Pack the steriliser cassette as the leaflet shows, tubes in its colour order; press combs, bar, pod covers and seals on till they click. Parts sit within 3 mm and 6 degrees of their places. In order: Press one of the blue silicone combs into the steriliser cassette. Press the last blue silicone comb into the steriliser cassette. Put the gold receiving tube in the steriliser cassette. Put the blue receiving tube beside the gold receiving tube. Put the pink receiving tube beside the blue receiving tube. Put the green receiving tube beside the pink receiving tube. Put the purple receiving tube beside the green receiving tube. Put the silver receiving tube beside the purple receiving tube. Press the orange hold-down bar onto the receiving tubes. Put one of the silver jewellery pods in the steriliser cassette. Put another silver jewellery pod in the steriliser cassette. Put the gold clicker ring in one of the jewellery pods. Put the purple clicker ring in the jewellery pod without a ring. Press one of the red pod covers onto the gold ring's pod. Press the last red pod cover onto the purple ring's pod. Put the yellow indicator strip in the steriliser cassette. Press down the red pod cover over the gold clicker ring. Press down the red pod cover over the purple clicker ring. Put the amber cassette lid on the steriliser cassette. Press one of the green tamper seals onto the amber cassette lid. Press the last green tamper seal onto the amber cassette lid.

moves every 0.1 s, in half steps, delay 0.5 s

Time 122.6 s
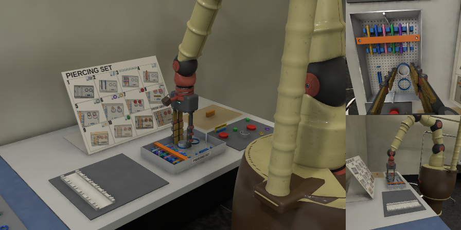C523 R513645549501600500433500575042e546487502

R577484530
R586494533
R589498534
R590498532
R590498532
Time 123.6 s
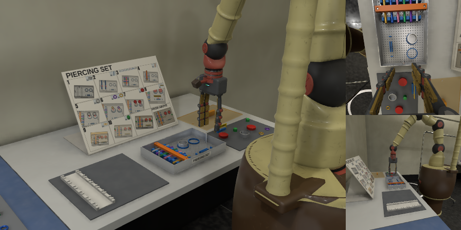C523 R545633561500600500433500575052e565479503

R557508521
R542510514
R528510508
R514508504
R504504499
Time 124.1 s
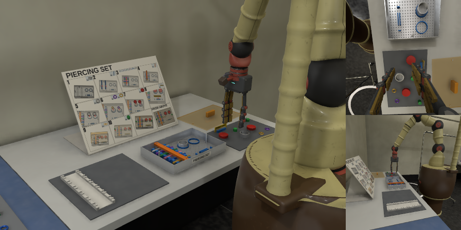C523 R565634568500600499433500575052e576481508

R499500498502500499500
hold
hold
hold
hold
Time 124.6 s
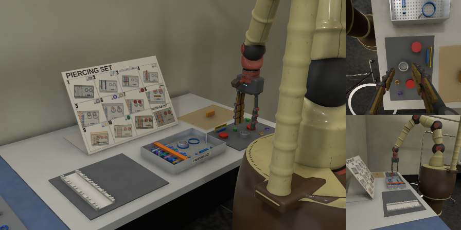C523 R573638572500600500433501575052e579483511

R499498496
R496498495
hold
hold
hold
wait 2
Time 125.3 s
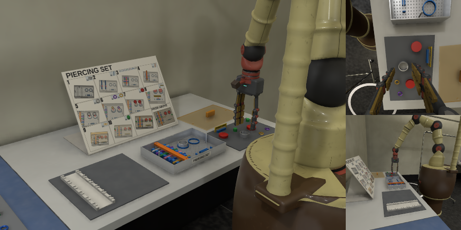C523 R573638572500600500433500575052e579483511

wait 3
R499502498
R501510497
R501520496
R501524497
R499520498
R499516498
R499510496
